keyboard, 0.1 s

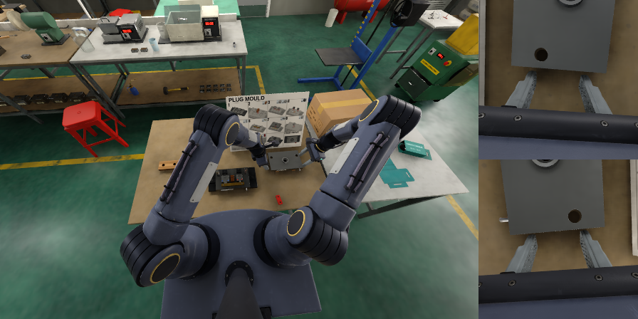R 346 760 439, -38 93 -3, -8 0 100, 58. L 143 760 420, 38 93 3, 9 0 -100, 58. Base. Camera 786, 0 87 50, 100 0 0

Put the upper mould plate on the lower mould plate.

R> a4 L> d5 w1
